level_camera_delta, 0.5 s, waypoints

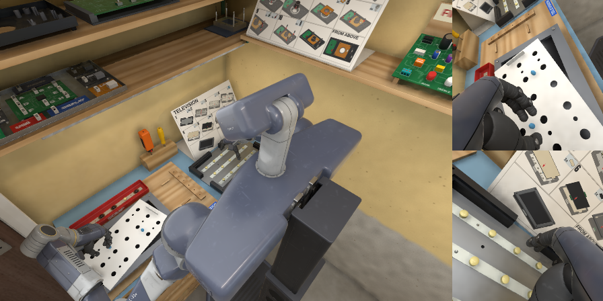R 16 941 892, 4 100 2, -74 2 67, 96, tips 16 -12 123, 24 105 125, 6 106 125, -10 40 66, -21 39 59. L -447 867 356, -4 99 -11, -51 -11 -85, 23, tips 15 -28 125, 24 -66 125, 6 -66 125, -10 -40 66, -21 -39 59. Base. Camera 1828, 0 72 69, 100 1 0

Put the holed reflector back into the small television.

R480480481500489499478t499517502i500488501m500485500r500500500l500500500 L500500500500500500499t500500500i500500500l500500499 B500499500
